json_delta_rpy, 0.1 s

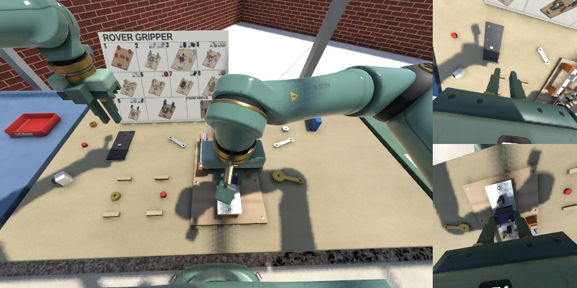R 346 -35 90, 1 0 -100, 0 100 0, 39. L 500 271 151, 0 0 -100, 1 -100 0, 21. Base. Camera 183 -2 431, 62 -1 -78, -2 -100 0

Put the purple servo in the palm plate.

{"right": {"position": {"x": 0.0, "y": -0.4, "z": -5.3}, "grip": 0.24}}
